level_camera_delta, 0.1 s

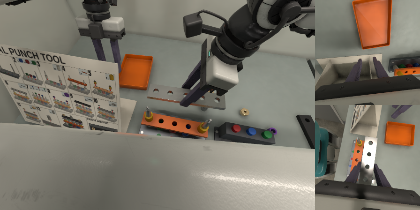R 85 324 207, -25 97 6, 18 -1 98, 48. L -175 371 356, -4 96 -26, 99 0 -15, 43. Base. Head 5 62. Camera 505, 0 88 47, 100 0 0

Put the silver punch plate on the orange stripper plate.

R483485460499503500489 L500500500 B500500500
